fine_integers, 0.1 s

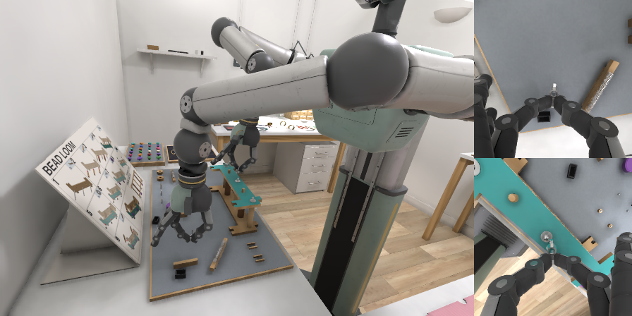R 390 -138 155, 6 -7 -100, 72 -69 9, 0, tips 0 -9 145, 23 84 143, 0 6 146, -23 81 144. L 600 37 70, 0 0 -100, -91 41 0, 0, tips 0 9 144, 23 -80 145, 0 -7 146, -23 -79 145. Camera 720 466 456, -43 -82 -37, -90 43 9
39048,-13792,15538,28100,11936,476,0,0,-890,14456,2303,8446,14285,0,630,14624,-2303,8131,14400,59963,3666,6960,-16996,26399,-22,0,0,867,14431,2303,-7959,14471,0,-679,14599,-2303,-7946,14473

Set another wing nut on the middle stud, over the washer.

39099,-13281,14759,28097,12007,489,0,0,138,13985,2303,8894,13972,0,-872,13905,-2303,8095,14417,59978,3631,6936,-16993,26396,-8,0,0,-54,14004,2303,-7947,14479,0,808,13906,-2303,-7937,14480
